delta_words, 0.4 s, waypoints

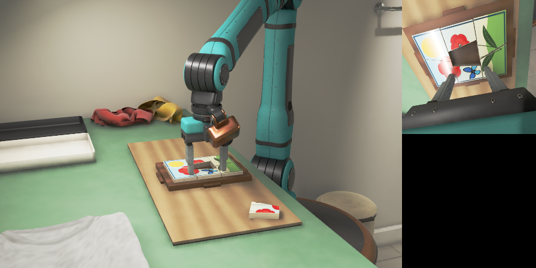R 10 417 1041, 0 100 0, 96 0 29, 68. Camera 459, 0 31 95, 100 1 0

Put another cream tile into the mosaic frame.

R right 2 up 12 near 4 cw 2
